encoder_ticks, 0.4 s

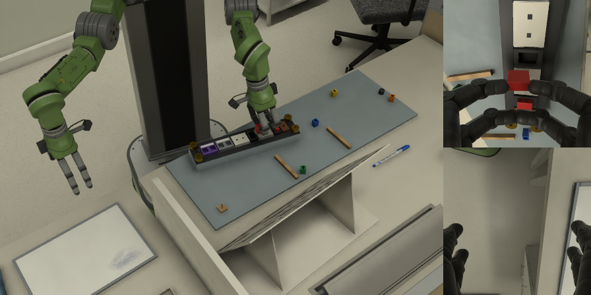R joints 35 -26 89 38 136 125 86, 407 -428 92, 0 0 -100, 97 25 0, 126, tips 18 -74 147, 18 74 147, -18 74 147, -18 -74 147. L joints -17 -29 71 66 36 -129 60, 458 124 86, 14 14 -98, -99 3 -13, 19, tips 19 18 131, 18 -16 130, -18 -7 127, -18 6 127. Torso joints 683. Base. Camera 1370 -361 1129, -63 24 -74, 37 93 -2
2450,1750,3062,2477,3598,3472,3027,126,18,-74,147,18,74,147,-18,74,147,-18,-74,147,1849,1715,2861,2799,2458,581,2728,19,19,18,131,18,-16,130,-18,-7,127,-18,6,127,683,0,0,2048

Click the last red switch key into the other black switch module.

2449,1750,3061,2477,3598,3471,3028,126,18,-74,147,18,74,147,-18,74,147,-18,-74,147,1821,1700,2858,2800,2454,602,2767,4,19,10,127,18,-3,124,-18,-3,125,-18,4,125,683,0,0,2048
